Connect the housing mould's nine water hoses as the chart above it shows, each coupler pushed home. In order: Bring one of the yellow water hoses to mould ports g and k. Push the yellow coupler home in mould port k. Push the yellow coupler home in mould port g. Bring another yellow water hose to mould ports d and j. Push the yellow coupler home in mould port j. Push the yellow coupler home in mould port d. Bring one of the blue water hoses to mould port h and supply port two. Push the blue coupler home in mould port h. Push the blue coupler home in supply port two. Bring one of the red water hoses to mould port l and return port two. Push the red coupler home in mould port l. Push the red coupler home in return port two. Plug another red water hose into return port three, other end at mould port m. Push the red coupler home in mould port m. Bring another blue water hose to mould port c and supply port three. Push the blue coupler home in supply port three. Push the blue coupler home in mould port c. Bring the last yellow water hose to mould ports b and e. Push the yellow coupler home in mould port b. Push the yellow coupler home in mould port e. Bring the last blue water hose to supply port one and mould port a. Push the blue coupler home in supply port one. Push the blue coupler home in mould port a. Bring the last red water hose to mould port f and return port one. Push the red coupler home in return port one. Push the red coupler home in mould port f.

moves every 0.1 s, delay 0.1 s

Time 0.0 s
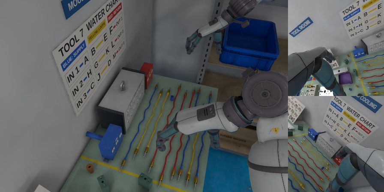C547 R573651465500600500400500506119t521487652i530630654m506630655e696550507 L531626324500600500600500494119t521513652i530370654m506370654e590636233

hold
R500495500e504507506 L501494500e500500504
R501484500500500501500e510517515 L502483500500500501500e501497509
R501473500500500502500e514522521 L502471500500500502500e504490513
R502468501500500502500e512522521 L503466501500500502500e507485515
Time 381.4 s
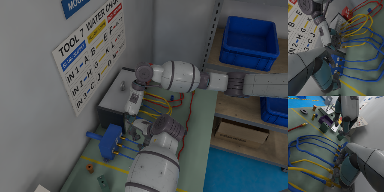C547 R486714413486598513460507408002t525540634i527570636m509556579e610672427 L492702368464591481547500412012t524465634i526419635m508446593e492657244

R507501498501497503500t500499500i500501500
R509501497502496504500t500498500i500501500
R510501498502495504500t500494500i499506499m500500501
R509501498501495504500t500494499i499510499m500499506
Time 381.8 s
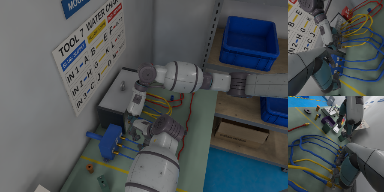C547 R488715412481597515464507407005t524538634i527572636m509556579e613673428 L492702368464591481547500412012t524465634i526419635m508446593e492658244

R505500499500497503500t500497499i499507499m500500507
R502500499t500501499m500500507
Rt500503500m500500507
Rt500501500i500499500m500499507
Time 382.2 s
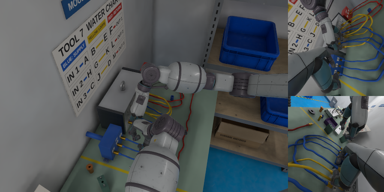C547 R490715412478596515467507406012t524535633i526580635m509555587e617674428 L492702368464591481547500412012t524465634i526419635m508446593e492657244

R500501500t500504500i501495500
Rt500504500
Ri501495500
Rt500503500i500495500
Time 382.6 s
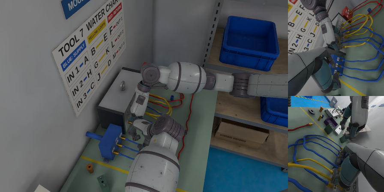C547 R490715412478596515467507406006t524538633i527576635m509554592e617674428 L492702368464591481547500412012t524465634i526419635m508446593e492657244

Rt500503500
Rt500503500i500495500
Rt500504500i501495501
Rt500504500
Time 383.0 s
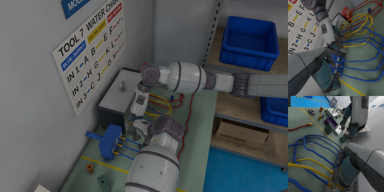C547 R490715412478596515467507406000t524541634i527570636m509554593e617674428 L492702368464591481547500412012t524465634i526419635m508446593e492658244

Rt500501499i500499499
Rt501505497i501496497m500500498
Rt501508495i501493495m500499496
Rt501510495i501492495
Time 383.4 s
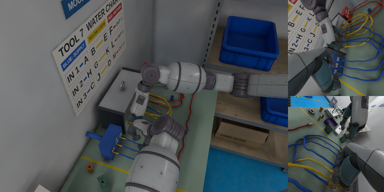C547 R490715412478596515467507406000t524542634i528569635m509554592e617674428 L492702368464591481547500412012t524465634i526419635m508446593e492657244

R500500500t501511495i502490495m500500496
R499500501m500500496
R496500502m500500496
R492500503m500500496
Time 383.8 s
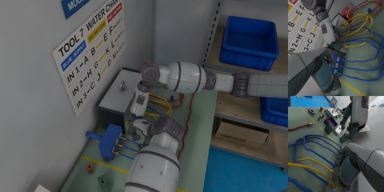C547 R490715412478596514467507406000t525542634i528568635m509554586e617674428 L492702368464591481547500412012t524465634i526419635m508446593e492657244

R489500504
R487500505t500511495m500500496
R487500505
R485500507
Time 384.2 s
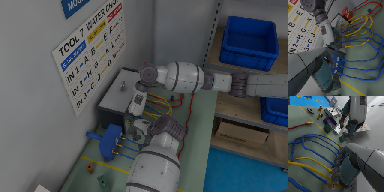C547 R488715412478596515467507406000t526542633i529568635m509554582e614673428 L492702367464591481547500412012t524465634i526419635m508446593e492657244

R483501508m500501498
R483501508
R487502507
Rm500501499
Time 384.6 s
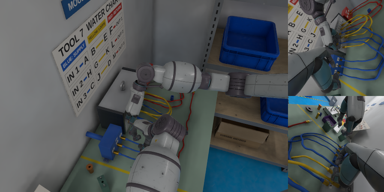C547 R485715413479596515467508406000t527542634i529568635m509555579e611672427 L493702367464591481547500412012t524465634i526419635m508446593e492657244

hold
hold
hold
R492502505t499515493i501488494
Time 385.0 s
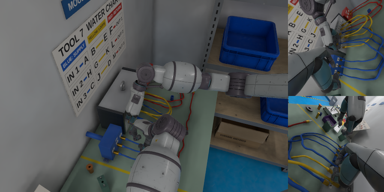C547 R485715413478596516467508406000t527542634i529568635m509555579e611672427 L493701367464591481547501412012t524465634i526419635m508446593e492657244

R496501503i501487493
R500501502499499500500t499516492
R504502500
R505502500t498510495i499492495m500500503
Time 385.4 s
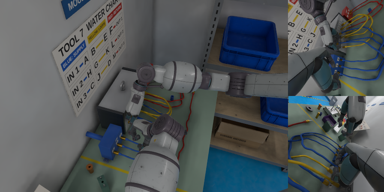C547 R485714413478596516467508406000t527543634i530568635m509555579e612673428 L492702368464591481547500412012t524465634i526419635m508446593e492657244

Rt498500499i498503499m500500507
R503501500t498493499i497512500m500499513
Rt499492499i498514500
Rt499491500i497512501m500500507
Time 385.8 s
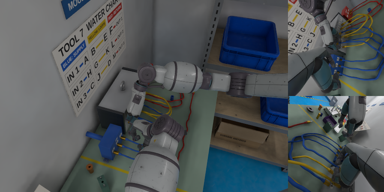C547 R486715413478596515467508406003t524541633i528575634m509554589e613673428 L492702368464591481547500412012t524465634i526419635m508446593e492658244

Rt500493501i499504501
hold
Ri500499500
R500501501
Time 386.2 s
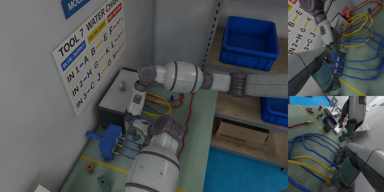C547 R487715413478596515468507406013t524534633i526582636m509555593e613673428 L492702368464591481547500412012t524465634i526419635m508446593e492657244

R501499501
R505491499498502502500
R512481498497506504500t501499500 L501500501
R522474502497511506500t500502500 L504500499501498500500
R532473509497514505500 L509500497501497499500
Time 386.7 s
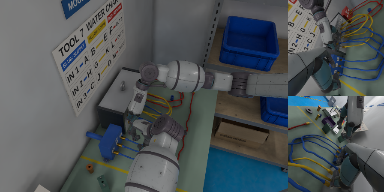C547 R488711412476596514464505407015t524532634i526582635m509555593e617674429 L492703368464591481547500412012t524465634i526419635m508446593e492658244

R538483520497517504500t500502500 L513500494501495498500
R539493529498519502500 L515500492501493497500
R539503534499520500500t500501500 L517501491502492497500
R538504535499520500500 L517500491502492497500
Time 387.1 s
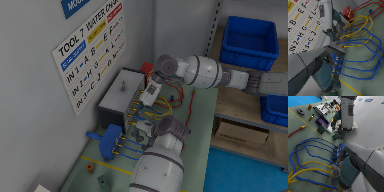C547 R502704420475595517444500417013t524534633i526582635m509555593e636675433 L497702366468593480553500415012t524465634i526419635m508446593e493660244

R539502534499520500500 L517501490502492497500e505508501
R540499534499520500500 L518501490501492496500e505507501
R540499534499519499500 L518501490501492497500e506508501
R540500534500519499500 L518500491501492497500
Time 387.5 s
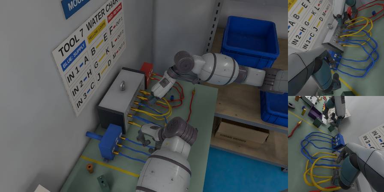C547 R520704436481596522421499439013t524535634i526582635m509555593e661672436 L505703361476595480563500422012t524465634i526419635m508446593e497665243

R541502533500520499500 L518503490501492497500
R542501533500520500500e545490498 L518504490502492496500
R542503534500520500500e543491495 L519506490502492497500
R541508533499519499500e540492493 L519509491501492497500
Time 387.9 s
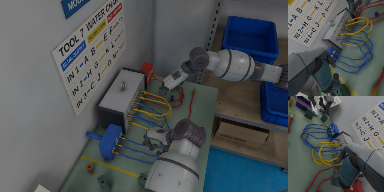C547 R535704448488596526408499460013t524535633i526582635m509555593e675668436 L512704358482596481570499429012t524465634i526419635m508446593e499668242

R540511533500519499500 L518512491501492497500
R539515534500519499500 L517515491501492497500
R538519533500520499500 L517519490501492497500
R538520531500519500500 L516520490502492497500
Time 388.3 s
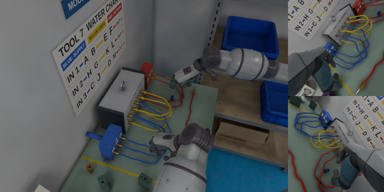C547 R552709462495596527401499486013t524535633i526582635m509555593e690665433 L519708354488598481578497437012t524465634i526419635m508446593e504674241

R538521529500519500500e525505482 L516522490502492497500e513513493
R539521528500519499500e522507481 L516523491502492497500
R537520527500518499500e518509481 L515521492501493497500
R533518526500517499500 L514518492501494497500
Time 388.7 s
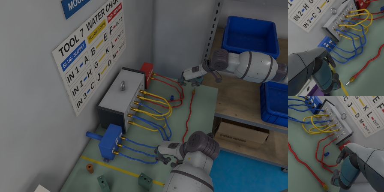C547 R567717474502597525401499513013t524535633i526582635m509555593e701666427 L526717350495598483584495446012t524465634i526419635m508446593e510680238

R526517521500513499500 L512514494501495498500
R517511516501509499500 L508509496501496499500
R508506508
L501502499
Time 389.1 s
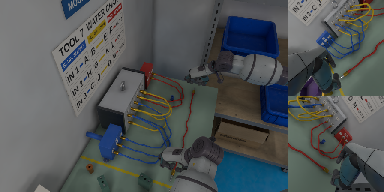C547 R579723483507597524405499531013t524535633i526582635m509555593e705668421 L531723348499599485588494453012t524465634i526419635m508446593e515684236

hold
hold
R500500500
hold
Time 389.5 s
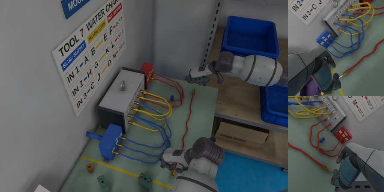C547 R579723484508597525405500532013t524535633i526582635m509555593e705669421 L532723348499599485588493453012t524465634i526419635m508446593e515684236

hold
R500499500 L501499500
hold
R500499500
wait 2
R499505499497500501500 L501505501502499500500
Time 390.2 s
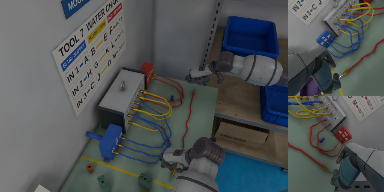C547 R579723484508597525405500532013t524535633i526582635m509555593e705669421 L532723348499599485588493453012t524465634i526419635m508446593e515684236

R498510498494499502500 L501510503503498500500
R498517497491498503500 L502517504505497501500
R498520497489498504500 L503520505506497501500
R498523497489498504500 L504522504506497501500e510505491
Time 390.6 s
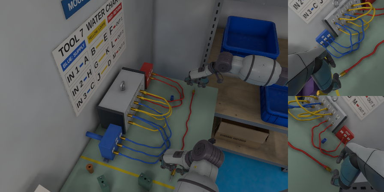C547 R578728483505599516405500531013t524535633i526582635m509555593e705669422 L532728349499599489590496456012t524465634i526419635m508446593e517685235

R497522497491499503500 L504521504506498501500e508504492
R498520498493499503500 L503520503506498500500e507503491
R500520497494499502500 L502519501505499499500
R500515499496500501500 L500515501504500499500
